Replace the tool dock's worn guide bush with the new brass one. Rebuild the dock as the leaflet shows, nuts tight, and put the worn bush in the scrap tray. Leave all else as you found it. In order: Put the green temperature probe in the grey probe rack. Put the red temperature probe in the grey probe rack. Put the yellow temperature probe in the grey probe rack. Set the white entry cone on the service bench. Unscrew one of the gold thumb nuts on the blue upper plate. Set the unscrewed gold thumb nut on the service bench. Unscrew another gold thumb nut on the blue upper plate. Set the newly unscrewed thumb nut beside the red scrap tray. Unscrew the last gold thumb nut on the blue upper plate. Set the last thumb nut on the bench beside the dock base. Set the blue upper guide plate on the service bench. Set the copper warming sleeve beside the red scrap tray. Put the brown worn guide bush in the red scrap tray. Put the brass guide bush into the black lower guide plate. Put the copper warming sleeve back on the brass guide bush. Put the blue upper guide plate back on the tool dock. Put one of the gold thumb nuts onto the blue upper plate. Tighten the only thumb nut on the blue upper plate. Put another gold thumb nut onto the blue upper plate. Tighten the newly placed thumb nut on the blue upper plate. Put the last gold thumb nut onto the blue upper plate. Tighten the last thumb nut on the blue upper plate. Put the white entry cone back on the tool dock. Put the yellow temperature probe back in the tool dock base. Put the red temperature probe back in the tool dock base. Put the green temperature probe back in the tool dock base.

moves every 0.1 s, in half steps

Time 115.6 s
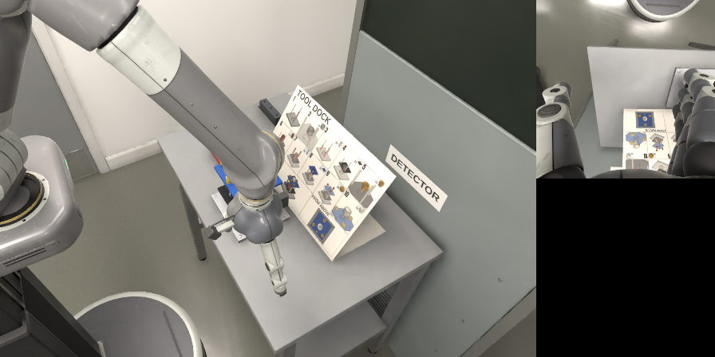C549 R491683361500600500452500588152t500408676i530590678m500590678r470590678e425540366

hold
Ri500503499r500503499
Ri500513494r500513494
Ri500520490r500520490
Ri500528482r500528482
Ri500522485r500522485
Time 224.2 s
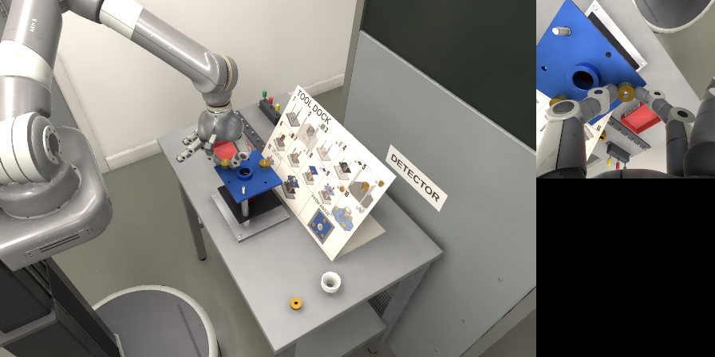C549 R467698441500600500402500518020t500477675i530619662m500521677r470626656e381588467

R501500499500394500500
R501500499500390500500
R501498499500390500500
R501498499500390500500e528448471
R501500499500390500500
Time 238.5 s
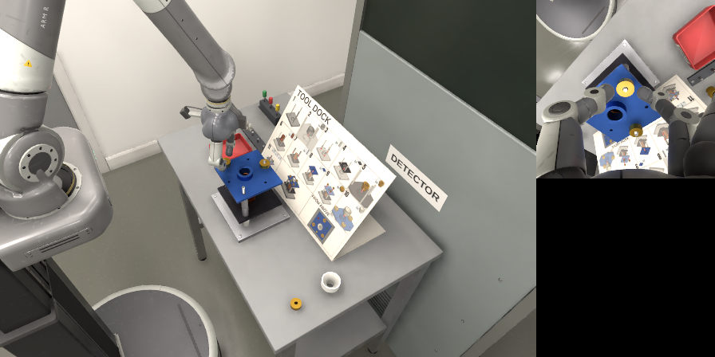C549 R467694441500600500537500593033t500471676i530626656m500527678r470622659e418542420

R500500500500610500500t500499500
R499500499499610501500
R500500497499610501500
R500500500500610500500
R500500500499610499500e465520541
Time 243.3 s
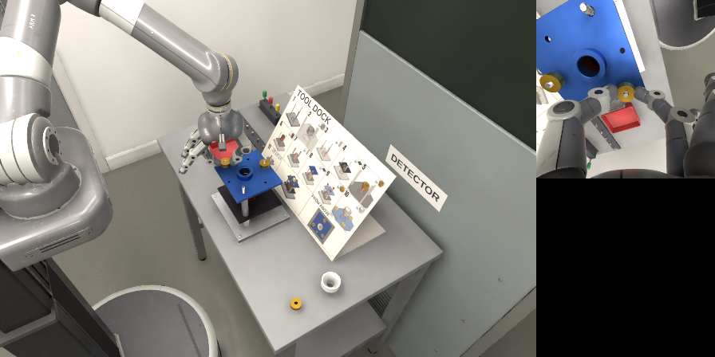C549 R467698441500600500400500493019t500478675i530615665m500521677r470613666e382584465

Rr500513490
Rr500509492
hold
hold
hold
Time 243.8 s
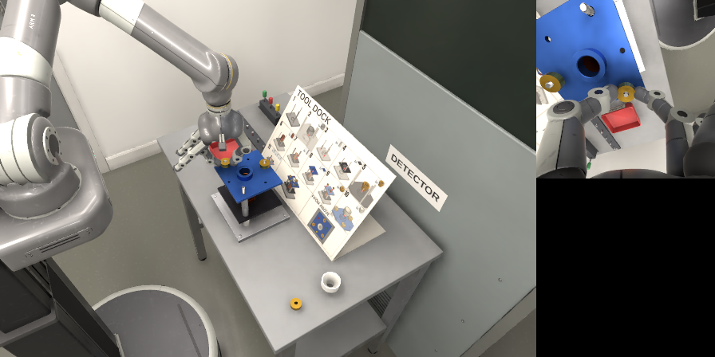C549 R467698441500600500400500493019t500478675i530626656m500521677r470622660e382584465

hold
R500498500500452500500
R501498499500404500500
R501498499500390500500e523444472
R501496499500390500500
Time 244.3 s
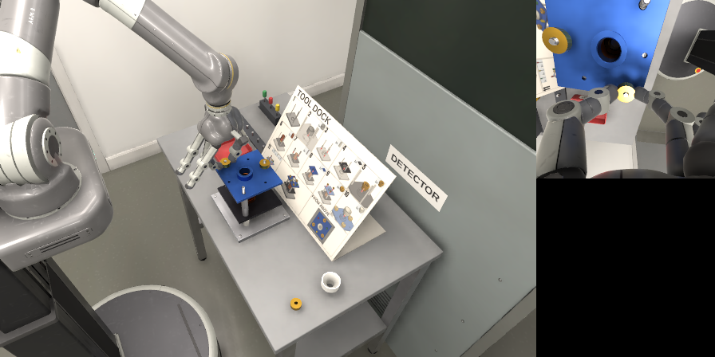C549 R467698441500600500427500432019t500478675i530626656m500521677r470621660e386576461

R501496499500390500500
R501498499501388499500
R501498499501390499500e531450463
R501496499500390500500
R501498499500390500500
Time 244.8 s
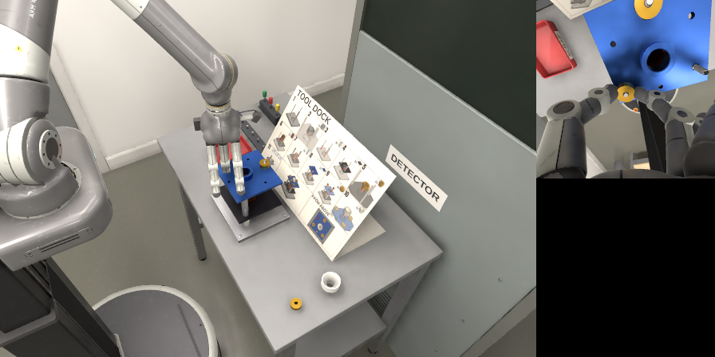C549 R467698441500600500525500403019t500478675i530626656m500521677r470621660e395561450

R503498497500390500500
R504498499500388500500
R503498500500390500500e537466457
R503498500500390500500
R503498500500390500500
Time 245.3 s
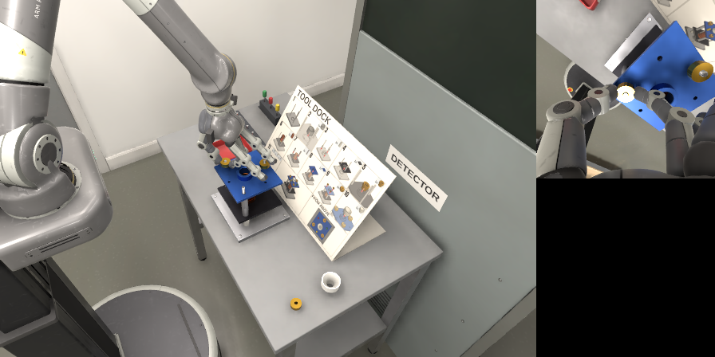C549 R467698441500600500597499476019t500477675i530626656m500520677r470621660e406551438

R503498500501390501500
R503498500501390501500e532482461
R503498500500390500500
R501498501500390500500
R501498501500390500500
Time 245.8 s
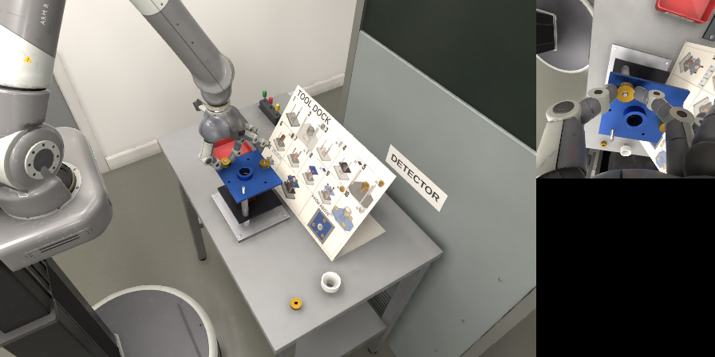C549 R467697441500600500568500573019t500477675i530626656m500520677r470621660e415546427

R501498501500388500500
R501498501499390501500
R501498501499390501500e526492473
R501498501500390500500
R500498500501390501500
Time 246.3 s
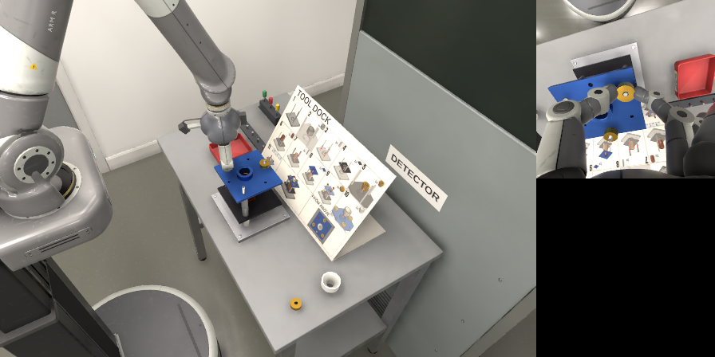C549 R467697441501600500469500595019t500477675i530626656m500520677r470621660e423543418

R500498500500390500500
R500498500500390500500e519498474
R499498499499390501500
R500496500499388501500
R500496497500390500500
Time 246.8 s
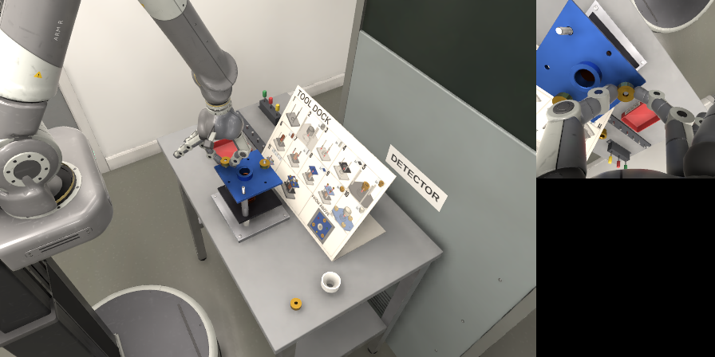C549 R467696441500600500402500517019t500477675i530626656m500520677r470621660e429542410

R500496497500398500500
R500498500500438500500
R500500500499480501500
hold
R500500500500502500500
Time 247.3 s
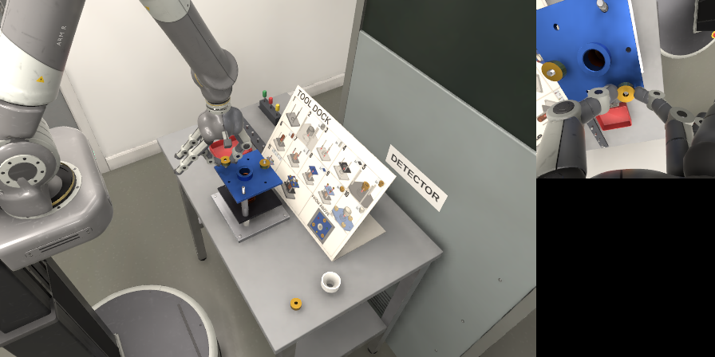C549 R467696441500600500402500478019t500477675i530626656m500520677r470621660e432542405

hold
hold
R500496500
R500488500
R500478497
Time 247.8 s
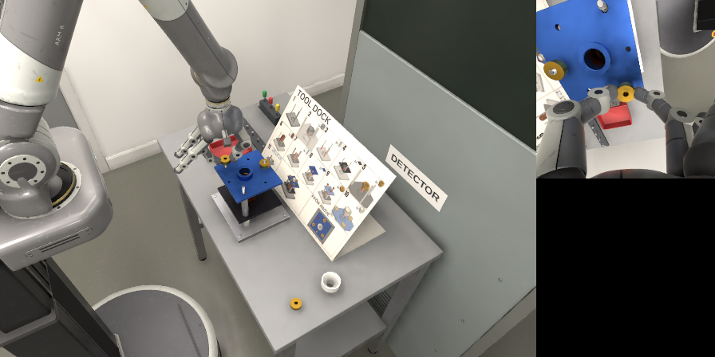C549 R467694441500600500402500479019t500477675i530626656m500520677r470621660e431541405

R499470499500504500500
R494466505500520500500
R490468512500542500500
R481480521500566500500e467492517
R478496526500582500500e472498532
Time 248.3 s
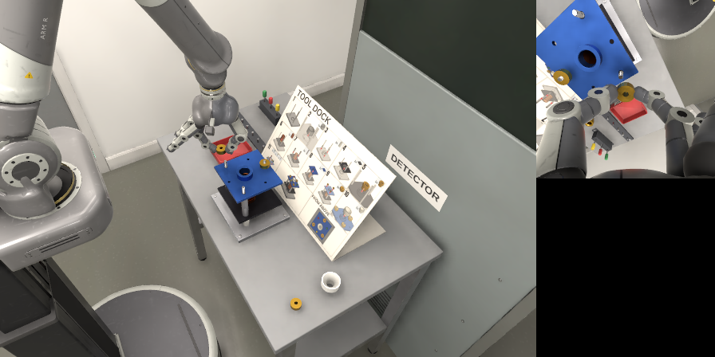C549 R464687444501600500402501518019t500477675i530626656m500520677r470621660e423537404

R477508528499590501500e478504538
R477516528500592500500e482508539
R477520528500590500500e482510542
R477522528500590500500e480512543
R477524528500592500500e479514545
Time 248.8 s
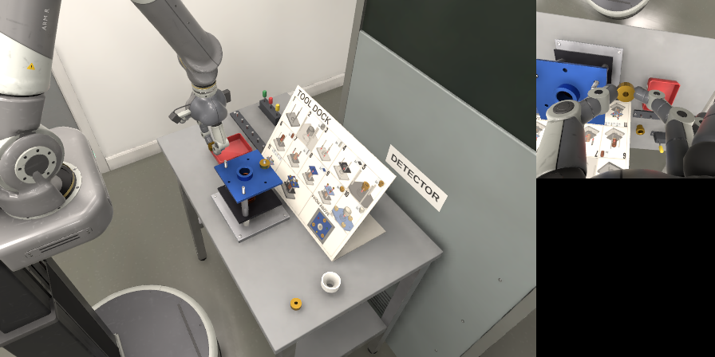C549 R458692451500600499444500583019t500477675i530626656m500520677r470621660e418540416

R477524528500592500500e477516546
R477528528501590499500e477518549
R477530528501590499500e477520549
R475532526500592500500e474524549
R475532526500592500500e470528550
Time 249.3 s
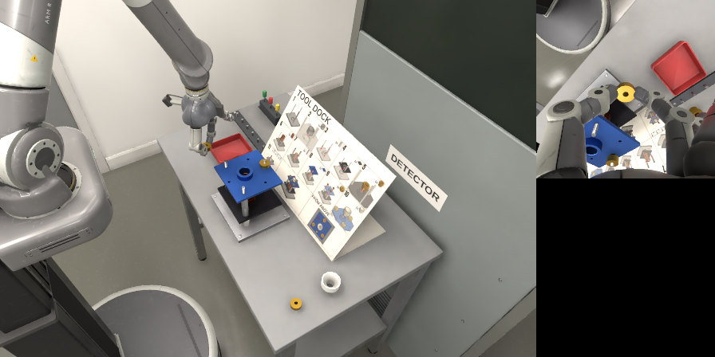C549 R451701460500600499538501593019t500477675i530626656m500520677r470621660e411546429

R477534528501590499500e470528550
R477536528501590499500e469532551
R477538528500590500500e467536550
R477538528500590500500e465538550
R477540528501590499500e462542550
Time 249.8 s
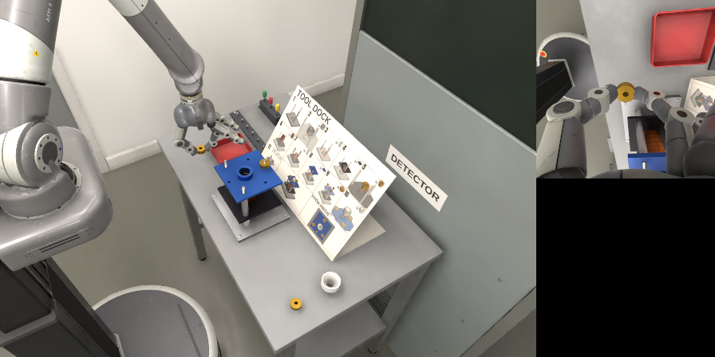C549 R445711468500600499596500530019t500477675i530626656m500520677r470621660e402555444

R474544527501590499500e460546548
R475548526501590499500e459552547
R478552526501590499500
R478558526501588499500
R479562525501580499500
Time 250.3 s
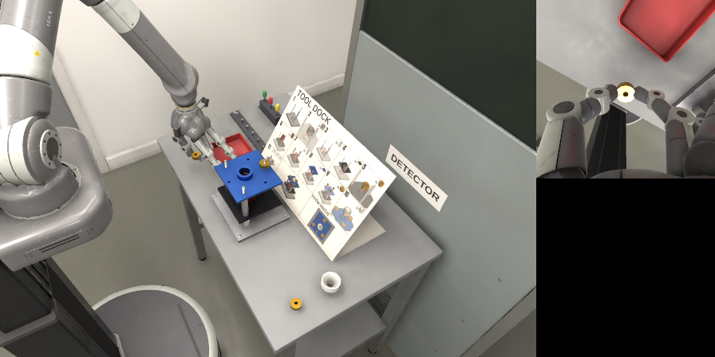C549 R438726475500600499585500447019t500477675i530626656m500520677r470621660e390571458

R485556517501558499500
R490546510503534500500
R496534504503514500500
R500522500
R500514500
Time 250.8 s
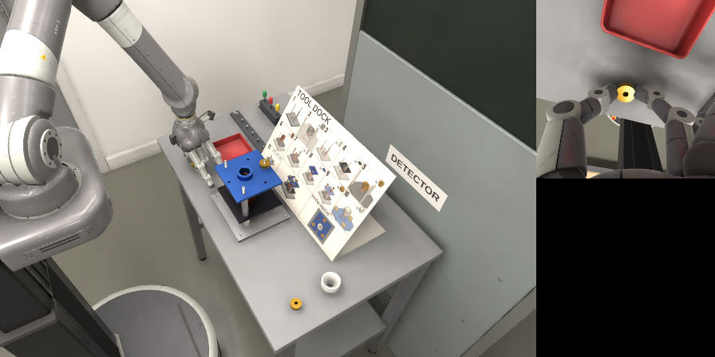C549 R437737477500600500570500429019t500477675i530626656m500520677r470621660e389581464

R500508500
R500502500500500500500
hold
R500500500
hold
hold
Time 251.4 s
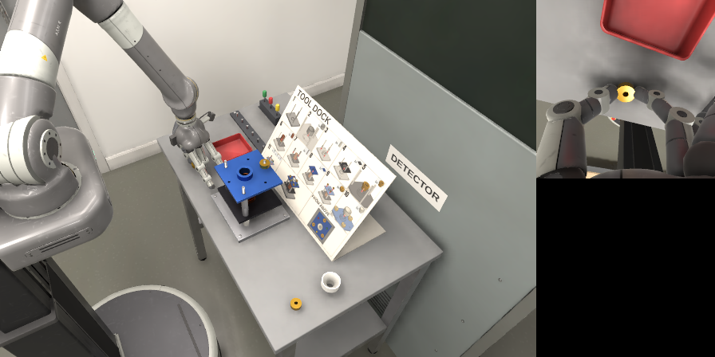C549 R437737477500600500570500429019t500477675i530626656m500520677r470621660e390582464

hold
hold
R500502500
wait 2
Rt500512496m500481493r500503497
R499500499t500499500m500499500r500501500
R499498499t500498500m500501500
R500498500t500497500m500502500r500501499
R500494500t500497500m500503500r500500501
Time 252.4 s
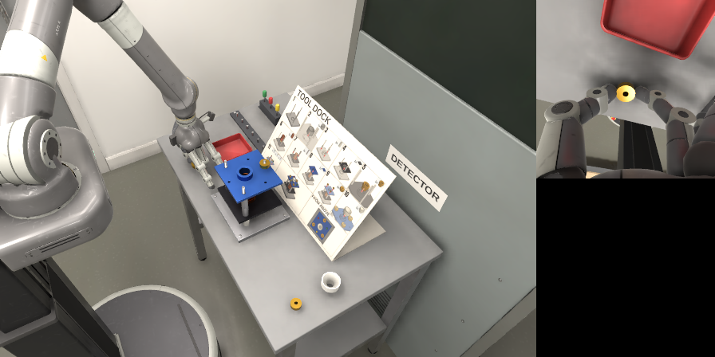C549 R437737477500600500570500429025t500475675i530626656m500523678r470621660e389582464

R501488499t500495500m500505500r500501500
R501478499t500495500i500499501m500505500r500502498
R501468499500504500500
R503456492500516500500r500503497e474474486
R506446483500532500500r500502498
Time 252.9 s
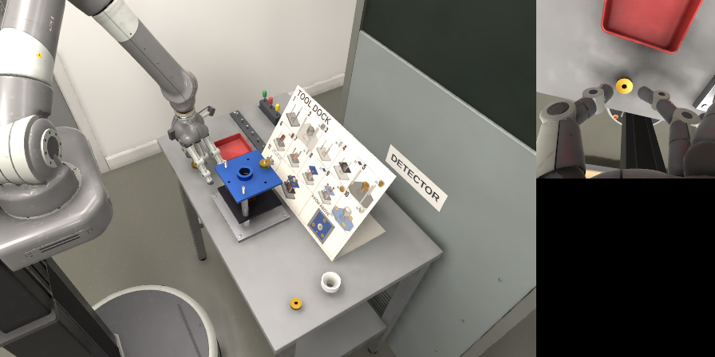C549 R437730476500600500566500425035t500469675i530625657m500528678r470623658e386577461

R512438472499558501500
R520436462499580501500
R527440458500590500500
R531446457500592500500
R534452457499592501500
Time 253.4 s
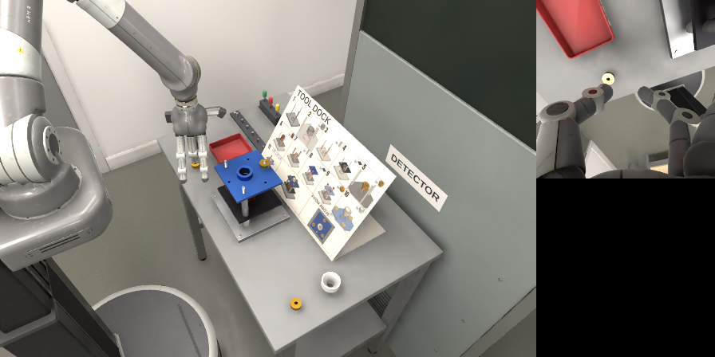C549 R443713467500600501499501400036t500469675i530625657m500528678r470624657e379569456

R538454459499592501500e479504501
R542456460497592500500e483510505
R544458462497592500500e493512507
R551460461500592500500e502516511
R558460462500592500500
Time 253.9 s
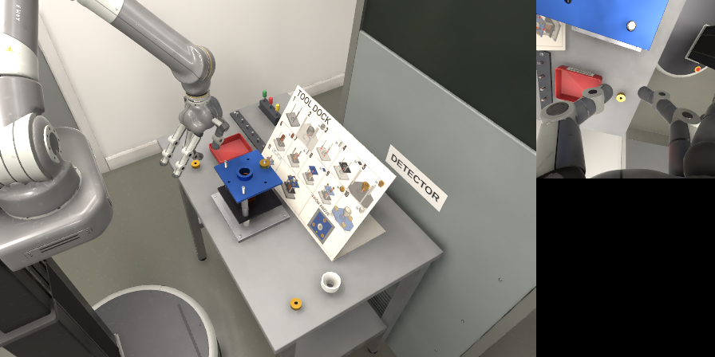C549 R454701456500600501421500438036t500469675i530625657m500528678r470624657e376571457

R565460464499592501500
R572462465499592501500
R583464463499590499500
R594466463499584499500
R603476466500564500500
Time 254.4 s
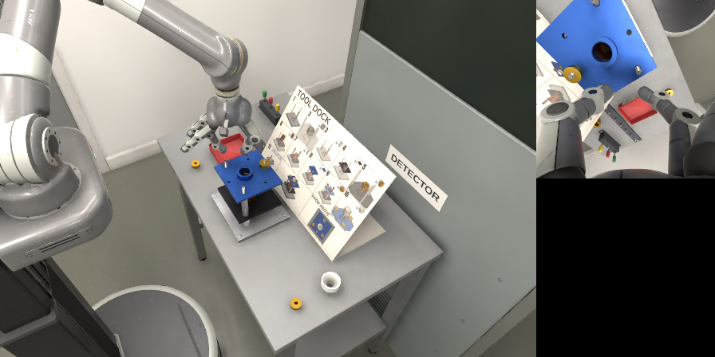C549 R475690446500600500402500520036t500469675i530625657m500529678r470624657e388579463

R604488471500540500500
R581510478500518500500
R551528487
R523538498
R506538500
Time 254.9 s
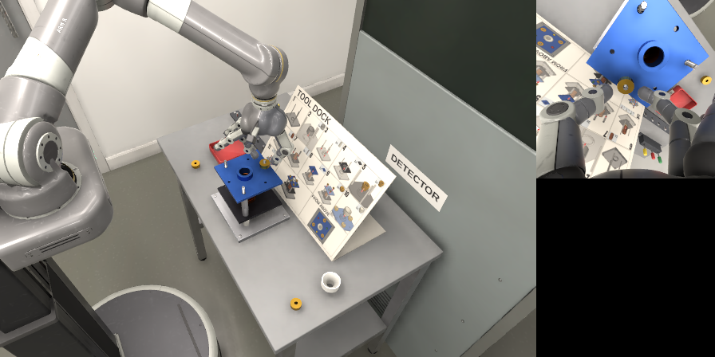C549 R494694441499600500408499538036t500469675i530625657m500529678r470624657e406587464

R500528500
R499518499
hold
hold
R500500500
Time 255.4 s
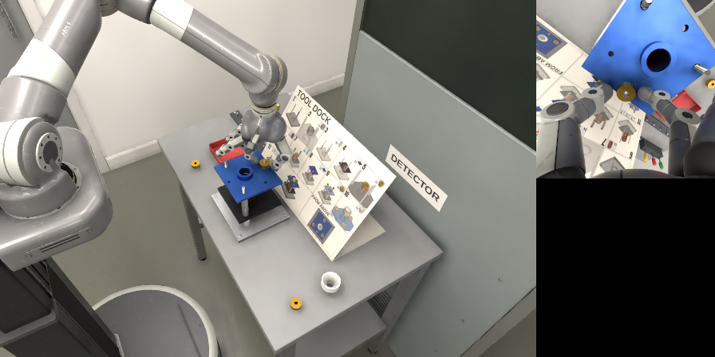C549 R494698441500600500407500538036t500469675i530625657m500529678r470624657e407590465

hold
Rt500503500m500496500
Rt500509500
Rm500496500
Rt500504500m500496500
Rm500496500
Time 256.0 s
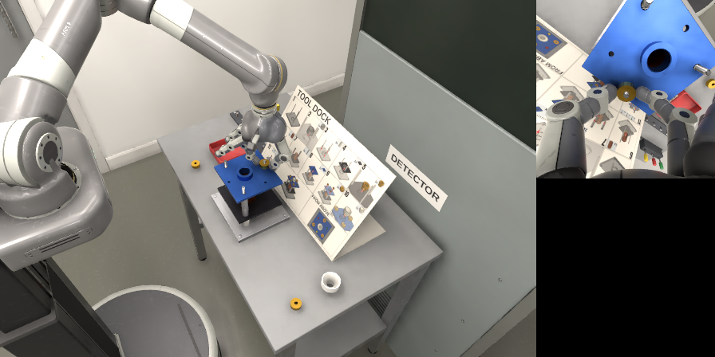C549 R494698441500600500407500538025t500475676i530625657m500524678r470624657e407590465

Rm500500501
Rt500513496i500497503m500481493r500497503
Rt500526489i500493506m500463481r500493506
Rt500533484i500493506m500453472r500493506
Rt500529486i500492506m500457476r500492506
Rt500528487i500492506m500459478r500492506
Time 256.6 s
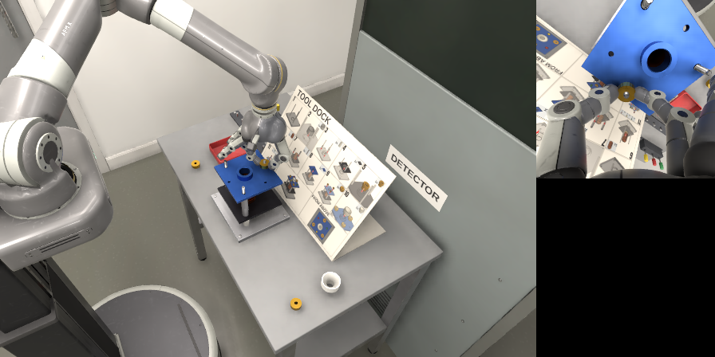C549 R494699441500600500407500538019t500478675i530618663m500521677r470617663e407590465

Rt500527488i500492506m500460479r500492506
Rt500526489i500492505m500461480r500492505
Rt500525489i500492505m500462481r500492505
Ri500492505r500492505
Rt500525489i500492505m500463481r500492505
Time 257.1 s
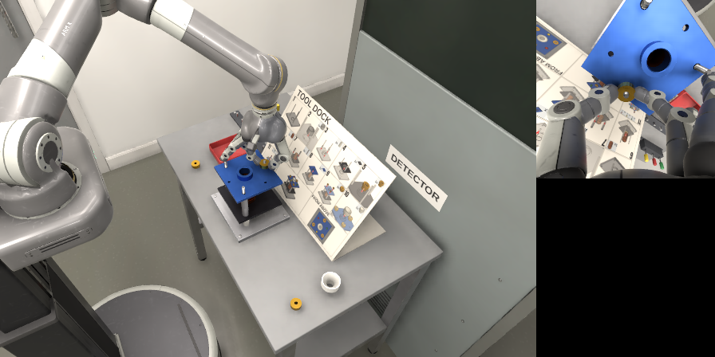C549 R494699441500600500408500538019t500478675i530610669m500521677r470605672e407590465

R499498501t500524489i500492505m500464482r500492504
hold
hold
Rt500524490i500514490m500465483r500517490
Ri500519485r500520488
Ri500518485r500520487
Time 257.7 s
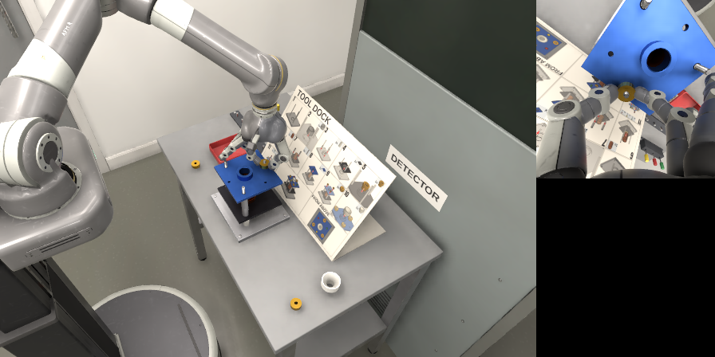C549 R494699441499600500408500538019t500478675i530618663m500521677r470610668e407590465

Ri500514487r500516487
Ri500504496
Ri500500501
hold
hold
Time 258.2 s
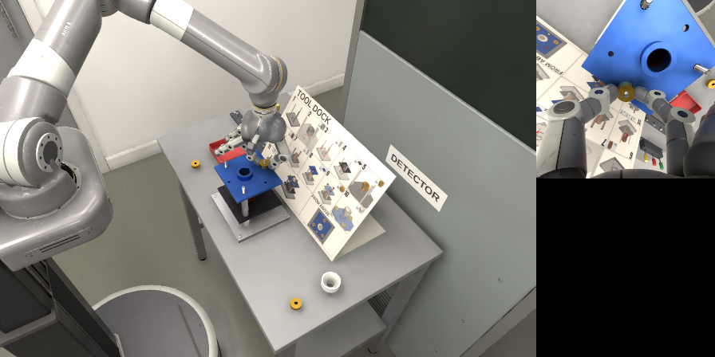C549 R494699441500600500407500538020t500478675i530628654m500521677r470626656e407590465

hold
R499498499500452500500
R499498499500404500500
R499498499500388500500
R499498499500388500500
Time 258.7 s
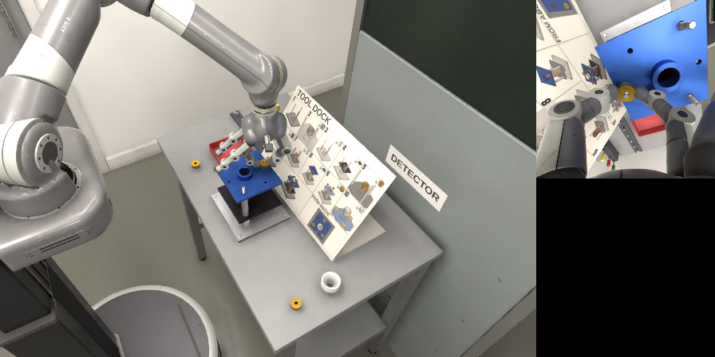C549 R494699441500600500402500482020t500478675i530626656m500521677r470626655e410582461

R499498499500388500500
R499498499500388500500
R500498497500390500500
R500498497500390500500
R500498497500388500500
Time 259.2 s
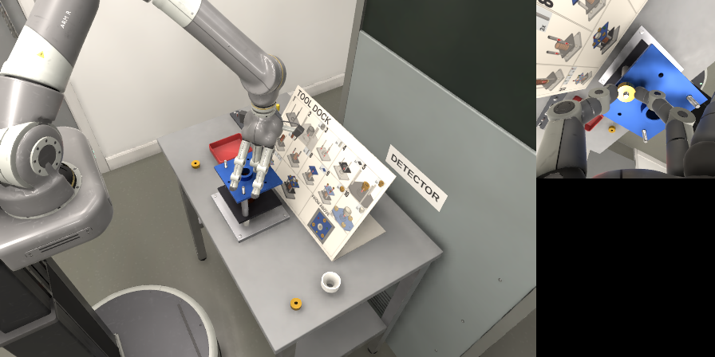C549 R494699441500600500470500405020t500478675i530626656m500521677r470626655e417568450

R501498499500388500500
R503498497500390500500
R503498497500390500500e527470458
R503498497500390500500
R503498500501390501500
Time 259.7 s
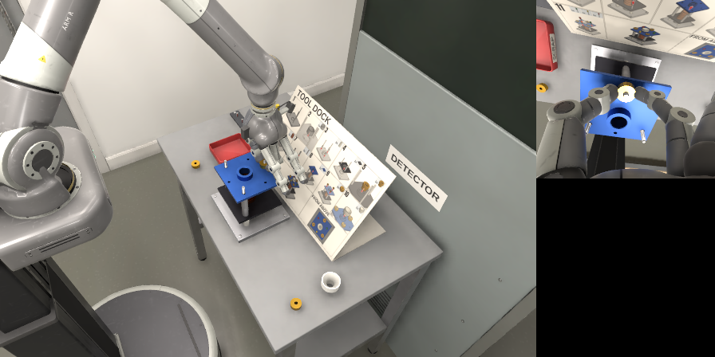C549 R494698441500600499570499429019t500478675i530626656m500521677r470626655e425558438

R503498500501390501500
R503498500500388500500
R503498500500388500500
R504498502501390501500
R504498502501390501500e524490464
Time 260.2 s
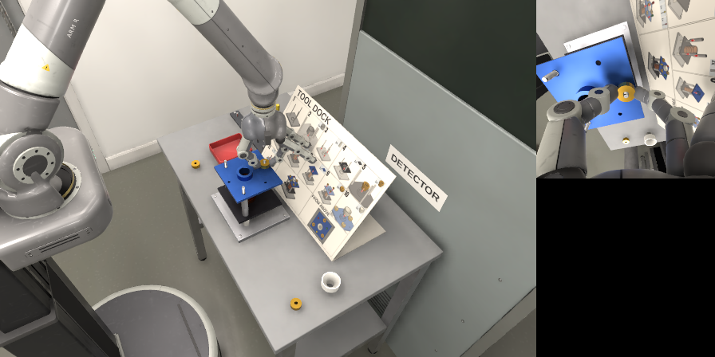C549 R494698441500600500596500528020t500478675i530626656m500521677r470626655e433553425

R501498501500388500500
R501498501500390500500
R501498501501390501500
R501498501501390501500
R500498503500390500500
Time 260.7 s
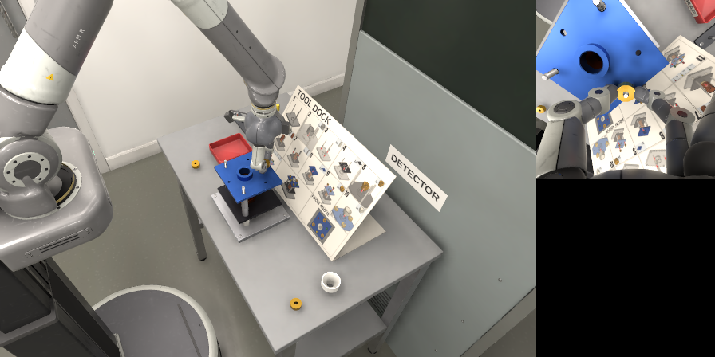C549 R494698441500600500521500598019t500478675i530626656m500521677r470626655e439551415

R500498503500390500500
R499498501501388501500
R499498501501388501500
R499498501500390500500e516502471
R499498501500390500500
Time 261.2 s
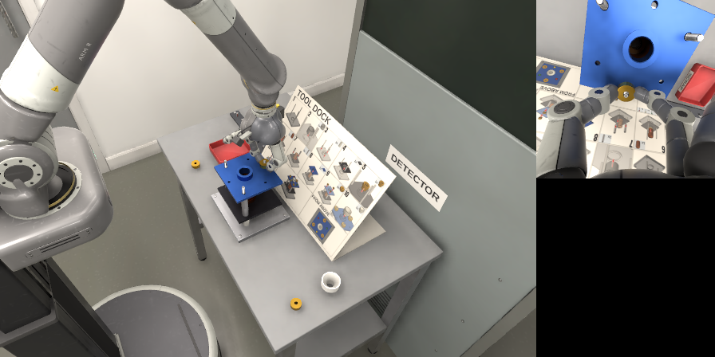C549 R494698441500600500424500565019t500478675i530626656m500521677r470626655e445551405

R499498501500390500500
R499498499500390500500
R499498499500396500500
R499498499499436501500
hold
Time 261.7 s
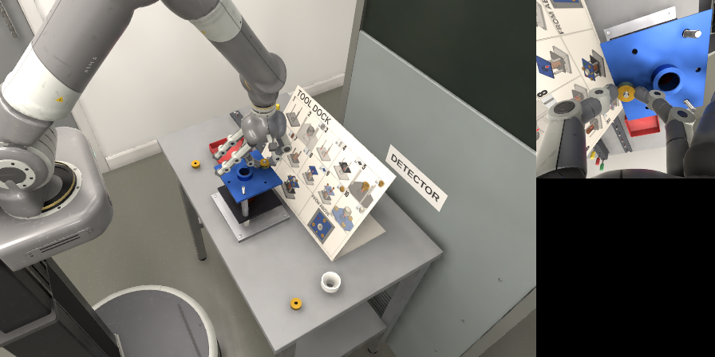C549 R494698441500600500402500479020t500478675i530626656m500521677r470626655e450552396

hold
hold
Rt500512496m500481493
R499496499500500500500t500501500m500499500
Rt500498500m500501500
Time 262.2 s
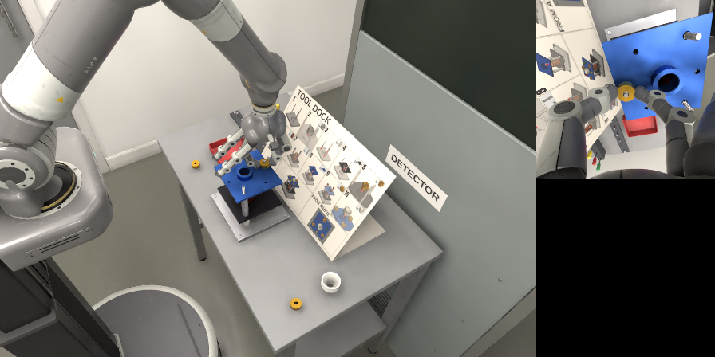C549 R494698441500600500402500478022t500477676i530626656m500522678r470626655e450552396

R499494499500508500500t500498500m500502500
R500490500500548500500t500497499m500503499
R500486500500588500500t500497499
R500488503500606500500e472486535
R499492501500610500500t500497500i500499500m500502500r500499501
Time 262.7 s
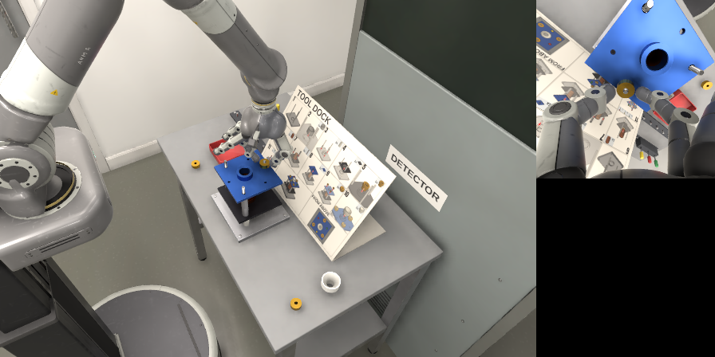C549 R494695441500600500410500544029t500473675i530626656m500525677r470626655e446550401

R500496500500610500500m500502501
R501500499500610500500t500498501
R500500500500610500500i500504496r500499501
R500500500500610500500i500505496
R500500500499610499500
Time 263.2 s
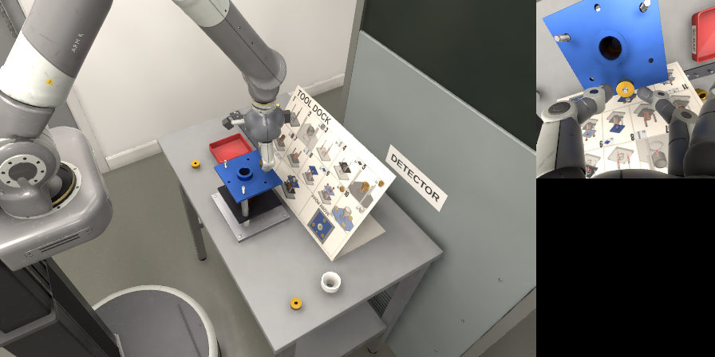C549 R494695441500600500496500600033t500470676i530623659m500527678r470625656e440549409

R500500500500608500500
R500500500500608500500i500501499e475504540
R500500500500610500500
R499500501500610500500
R499500499500608500500
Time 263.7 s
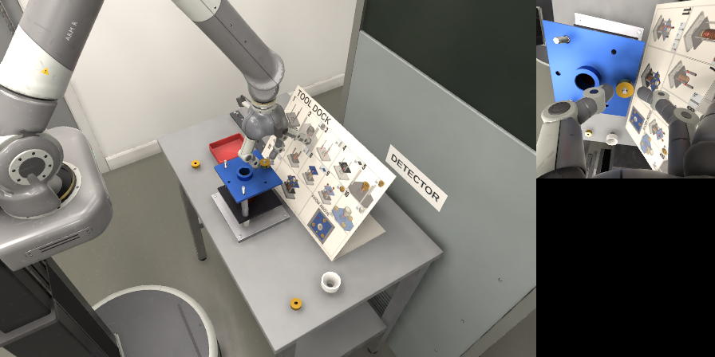C549 R494695441500600500585500552033t500470676i530625657m500527678r470625657e434550420

R501500499500608500500
R500500500500610500500
R500500500500610500500
R500500500500610500500
R499500499500608500500e470520547
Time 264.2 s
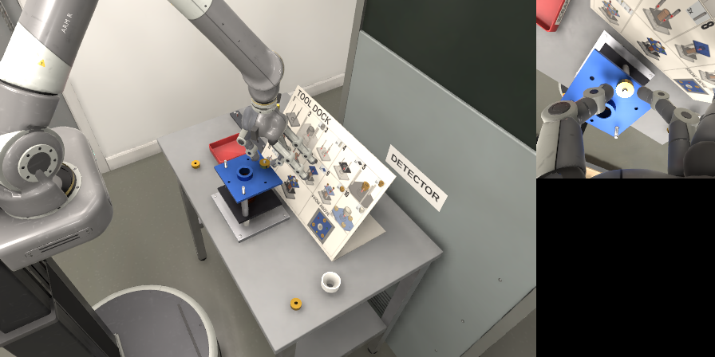C549 R494695441500600500587500451033t500470676i530625657m500527678r470625657e428554430

R500500500500608500500
R500500500500610500500
R500500500500610500500
R499500499500608500500
R499500499499608501500
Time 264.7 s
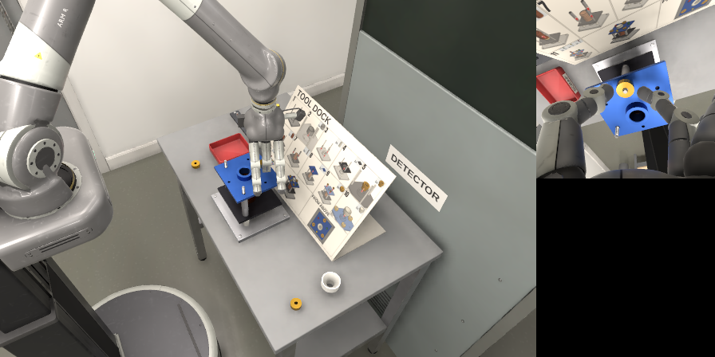C549 R494695441500600500499500400033t500470676i530625657m500527678r470625657e420561443

R500500500499610501500
R501502501499610499500
R500502500499608499500
R497502500500608500500
R500506500500610500500
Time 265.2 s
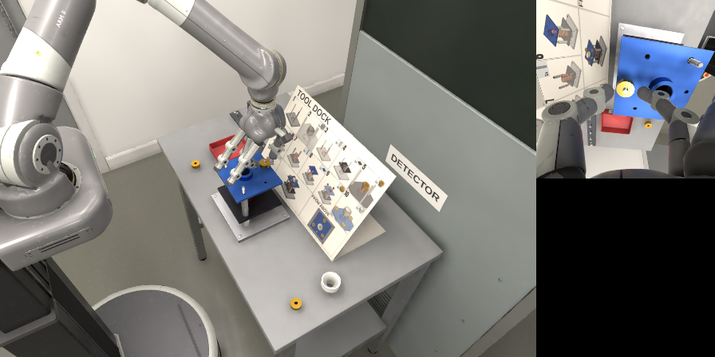C549 R494695441500600500412500452033t500470676i530625657m500527678r470625657e412572455

R501512499500610500500e477564543
R500514500500610500500
R500512500500600500500
R500508500500562500500
R500504500500520500500
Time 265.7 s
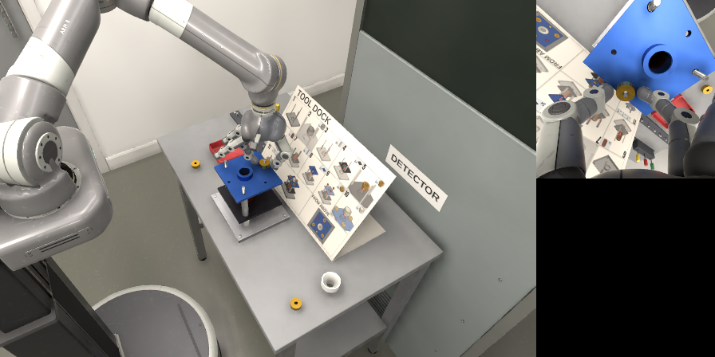C549 R494698441500600500405500531033t500470676i530625657m500527678r470625657e407588464

R500500500
hold
Rt500504500m500496500
Rt500505500m500495500
Rt500502500m500499500
Rt500509497i500498502m500488496r500497503
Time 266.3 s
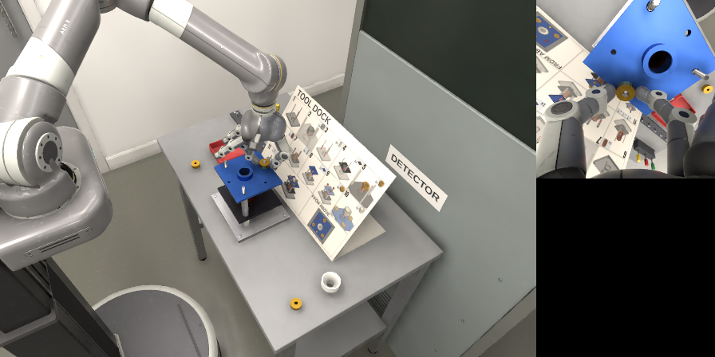C549 R494698441500600500405500531027t500474676i530625657m500524678r470625657e407588464

Rt500516494i500494505m500475490r500493506
Rt500519493i500493506m500472489r500493506
Ri500492506r500492506
Rt500516494i500492506m500476490r500492506
Rt500515495i500492506m500478491r500492506
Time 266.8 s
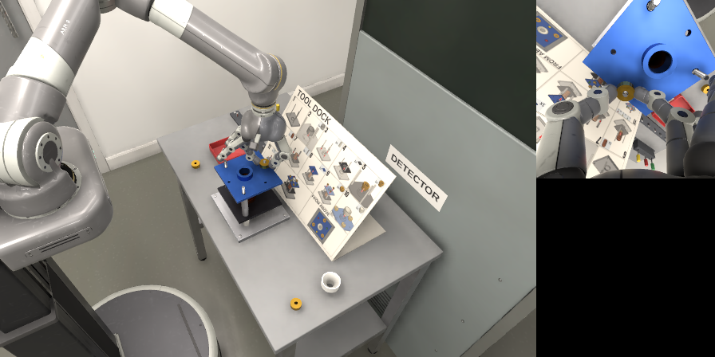C549 R494698441500600500405500530021t500476675i530616664m500521677r470615664e407588464

Rt500513495i500492505m500480492r500492505
Rt500512496i500492505m500481493r500492505
Ri500507495r500509493
Ri500514488m500482493r500518487
Ri500518484
